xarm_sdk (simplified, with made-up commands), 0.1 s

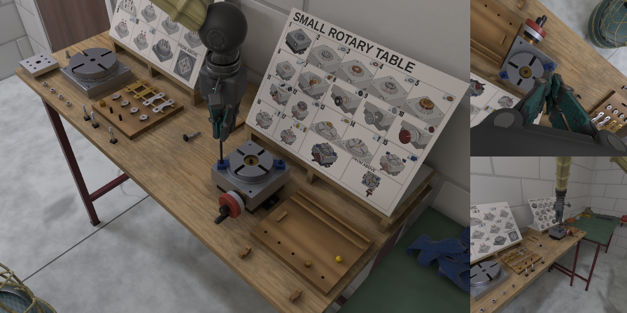R 684 -486 1044, 0 0 -100, -24 97 0, 4. Base. Camera 181 -946 1650, 53 45 -71, 65 -76 0
arm.set_servo_cartesian([683.9, -485.8, 1043.6, 179.9, -0.2, -166.2])
arm.set_gripper_position(30)
base.move(0.0, 0.0, 0.0)

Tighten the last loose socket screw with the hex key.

arm.set_servo_cartesian([682.4, -481.0, 1044.2, 179.8, -0.2, -148.7])
arm.set_gripper_position(0)
